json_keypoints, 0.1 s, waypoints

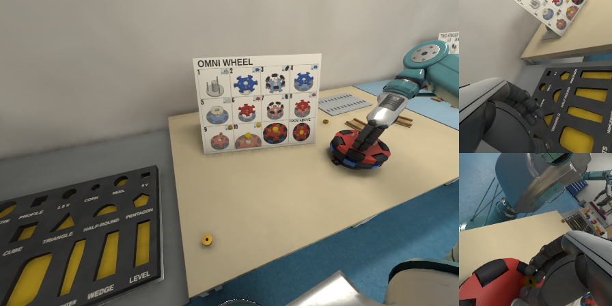R 365 -521 89, 0 3 -100, -25 97 3, 14, tips 15 32 124, 24 62 125, 6 61 124. L 363 361 173, 0 0 -100, -82 58 0, 31, tips 15 -24 125, 24 -70 126, 6 -70 125. Base. Head -23 44. Camera 202 -32 383, 66 -27 -70, -38 -92 0
{"right": {"points": [365.8, -524.8, 209.4, 369.8, -537.9, 88.9, 361.1, -504.6, 89.9], "thumb": [14.9, 32.2, 123.6], "index": [23.6, 61.9, 124.8], "middle": [5.8, 61.5, 124.2]}, "left": {"points": [362.9, 360.4, 292.7, 341.9, 375.4, 172.7, 383.8, 345.8, 172.6], "thumb": [15.0, -23.7, 124.8], "index": [24.3, -69.9, 125.8], "middle": [6.3, -70.1, 125.0]}, "base": [0.0, 0.0, 0.000], "head": [-0.394, 0.773]}

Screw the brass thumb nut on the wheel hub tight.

{"right": {"points": [363.3, -524.1, 208.1, 362.0, -530.6, 87.8, 367.1, -511.3, 88.4], "thumb": [16.1, 38.9, 121.8], "index": [22.9, 57.6, 123.4], "middle": [5.7, 59.4, 123.7]}, "left": {"points": [362.7, 360.3, 292.4, 341.7, 375.3, 172.4, 384.1, 345.5, 172.5], "thumb": [14.9, -23.8, 124.8], "middle": [6.2, -69.2, 124.9]}, "base": [0.0, -0.4, 0.001], "head": [-0.391, 0.773]}
